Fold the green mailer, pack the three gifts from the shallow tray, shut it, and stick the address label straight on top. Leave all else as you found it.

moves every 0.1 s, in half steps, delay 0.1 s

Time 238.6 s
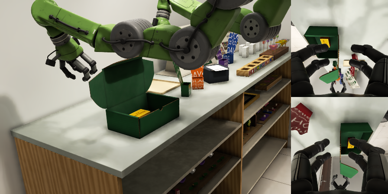C517 R506562601472590466578500437043t519471646i518530647m482529646r482470646e569525562 L441566523527590535423499563044t519530630i518470630m482470631r482530630e490528465

L500504502
hold
hold
hold
R497522487 L512522503
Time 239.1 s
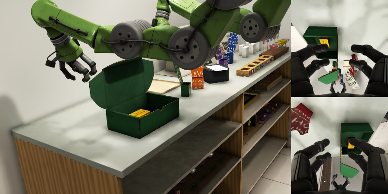C517 R505563601472590466578500437043t519471646i518530647m482529646r482470646e569525562 L441567524527590535423499563044t519530630i518470630m482470631r482530630e490528466

R489548477 L520546510
R486560470500502502500 L527560516
R489552473 L527554518
R496534481 L520534510
hold
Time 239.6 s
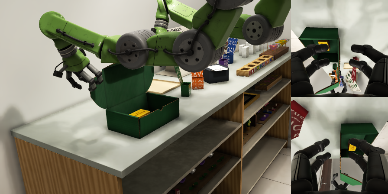C517 R502574596471590466577501436043t519471646i518530647m482529646r482470646e570535558 L446579527527590535423499563044t519530630i518470630m482470631r482530630e495537466

hold
hold
L500500498
hold
Rt500505500i500495500m500496500r500505500 Lt500494500i500505500m500505500r500495500
